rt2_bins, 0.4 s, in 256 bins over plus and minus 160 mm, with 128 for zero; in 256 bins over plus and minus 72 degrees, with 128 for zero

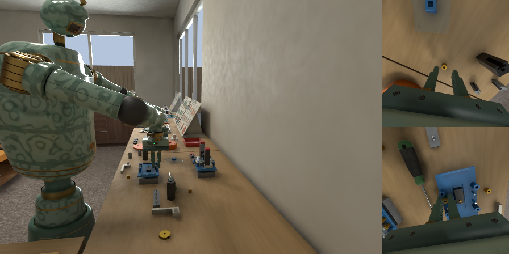R 408 26 847, 0 0 -100, -100 -5 0, 13. L 403 359 822, 0 0 -100, -95 -31 0, 32. Base. Camera 455 -958 1216, 11 97 -20, 99 -11 1

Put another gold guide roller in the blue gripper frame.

0 128 128 126 128 128 128 255 129 127 127 128 128 128 181 128 128 128
